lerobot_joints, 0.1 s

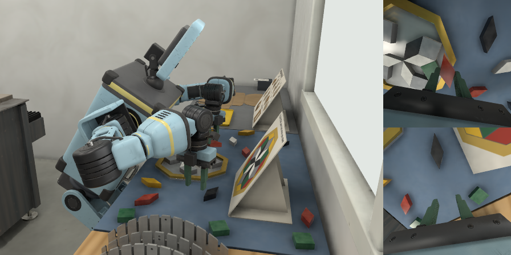R joints 148 78 -98 132 -74 99 -17, 364 -342 953, 0 1 -100, 95 -32 0, 41. L joints 125 34 -79 132 100 -98 63, 351 110 927, 1 0 -100, 58 82 0, 34. Torso joints 334. Base. Camera 534 -1294 1464, -18 93 -32, 98 19 1
{"right_j1.pos": 147.5, "right_j2.pos": 78.4, "right_j3.pos": -97.9, "right_j4.pos": 131.7, "right_j5.pos": -74.3, "right_j6.pos": 99.0, "right_j7.pos": -17.1, "right_grip.pos": 38, "left_j1.pos": 125.2, "left_j2.pos": 34.2, "left_j3.pos": -78.9, "left_j4.pos": 132.1, "left_j5.pos": 100.3, "left_j6.pos": -97.7, "left_j7.pos": 63.4, "left_grip.pos": 30, "t1.pos": 334.3, "forward.pos": 0.0, "left.pos": 0.0, "turn_left.pos": 0.0}

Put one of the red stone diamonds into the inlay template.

{"right_j1.pos": 147.4, "right_j2.pos": 81.1, "right_j3.pos": -97.2, "right_j4.pos": 130.0, "right_j5.pos": -75.3, "right_j6.pos": 101.2, "right_j7.pos": -19.8, "right_grip.pos": 38, "left_j1.pos": 123.7, "left_j2.pos": 33.8, "left_j3.pos": -78.9, "left_j4.pos": 135.4, "left_j5.pos": 99.2, "left_j6.pos": -97.2, "left_j7.pos": 58.4, "left_grip.pos": 23, "t1.pos": 334.4, "forward.pos": 0.0, "left.pos": 0.0, "turn_left.pos": 0.0}
